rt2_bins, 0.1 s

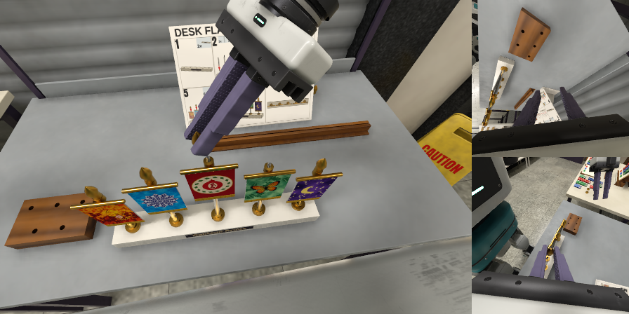R 334 3 320, -18 62 -77, 96 28 0, 17. L 462 411 263, 42 -53 -74, 78 62 0, 51. Base. Head -10 55. Camera 141 -12 546, 56 -10 -82, -17 -99 0

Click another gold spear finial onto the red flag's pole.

0 128 126 127 128 128 128 255 128 128 128 128 128 128 154 128 128 128 128 128
